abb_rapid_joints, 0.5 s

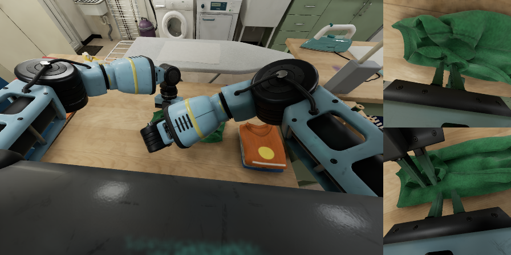R joints 114 -14 -118 91 56 -78 123, 451 111 840, 58 -6 -81, -10 -99 0, 22. L joints 109 20 -107 70 108 -88 42, 502 143 843, -40 4 -92, -10 -100 0, 16. Torso joints 434. Base. Head 6 57. Camera 168 7 1330, 54 5 -84, 10 -100 0
T_ROB_R: MoveAbsJ [113.9,-14.4,-118.5,90.7,56.1,-78.4,122.8], vmax, fine, tool0;
T_ROB_R: g_MoveTo 21.5;
T_ROB_L: MoveAbsJ [108.7,20.1,-106.8,70.0,108.3,-88.5,41.7], vmax, fine, tool0;
T_ROB_L: g_MoveTo 15.9;
Set_torso [433.8];
Set_base [0.0,0.0,0.0];
Set_head [5.7,57.3];

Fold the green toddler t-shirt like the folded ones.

T_ROB_R: MoveAbsJ [107.1,-14.9,-117.0,86.6,49.2,-81.1,121.0], vmax, fine, tool0;
T_ROB_L: MoveAbsJ [107.3,18.6,-106.9,66.4,109.0,-89.3,39.6], vmax, fine, tool0;
Set_torso [434.8];
Set_base [0.2,0.0,0.0];
